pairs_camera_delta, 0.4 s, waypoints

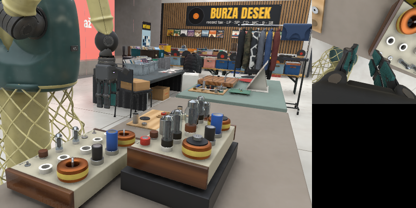R -192 -8 962, -5 97 25, -29 22 -93, 42. Base. Camera 409, 4 -97 -25

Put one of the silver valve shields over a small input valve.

position x=+57 y=-3 z=+141 rotation rx=+0.5 ry=-3.8 rz=-1.3 grip=-1 | base forward=+0 left=+0 turn_left=+0.0
